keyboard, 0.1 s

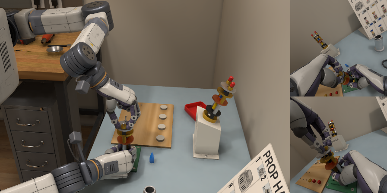R -57 611 744, 15 36 92, 99 -12 -12, 7, tips 22 31 124, 17 63 125, 6 43 72, -10 40 64, -21 39 58. L -60 509 731, 2 100 1, -100 2 -6, 15, tips 15 -32 125, 24 -62 125, 6 -62 126, -10 -43 55, -22 -42 51. Base. Camera 1475, 0 50 87, 100 -1 0

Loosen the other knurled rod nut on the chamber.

L> d1 f1 e11
